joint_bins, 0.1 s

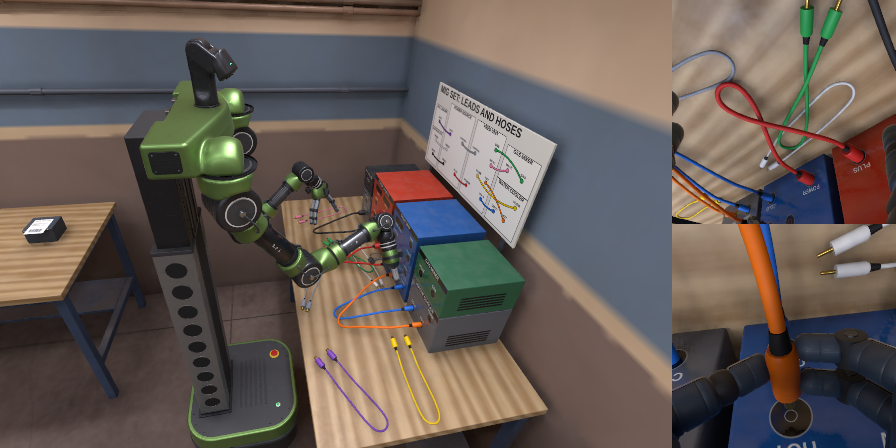R joints -24 27 79 -40 -106 -73, 634 -56 114, 24 7 -97, -1 100 7, 12, tips 0 -15 129, 12 14 130, -12 15 129. L joints 21 -10 138 4 -86 -158, 428 302 189, 18 -25 -95, 82 58 0, 126, tips 0 75 146, 12 -74 147, -12 -74 147. Torso joints 631. Base. Camera 162 -1020 1061, 19 80 -56, 98 -20 4

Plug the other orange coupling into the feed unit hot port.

129 131 124 129 128 128 0 128 128 128 128 128 128 128 128 128 128 128 128 128 128 128 255 128 128 128 128 128 128 128 128 128 128 128 128 128
